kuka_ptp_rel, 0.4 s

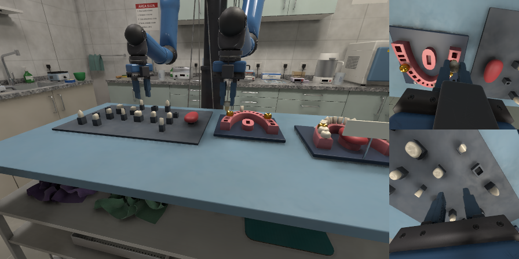R joints 1 7 102 1 -109 -59, 474 -219 997, 0 1 -100, -85 53 0, 38. L joints -9 25 79 0 -105 5, 576 138 1012, 0 1 -100, -7 -100 -1, 20. Torso joints 842. Base. Camera 1162 164 1151, -90 -21 -38, -23 97 0

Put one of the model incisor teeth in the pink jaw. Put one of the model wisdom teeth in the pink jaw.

R: PTP_REL {A1 12.74, A2 2.38, A3 -3.13, A4 -0.02, A5 0.90, A6 -38.56}
L: PTP_REL {A1 0.03, A2 -0.04, A3 0.08, A4 0.01, A5 -0.03, A6 -0.03}
L: GRIP(0.0)
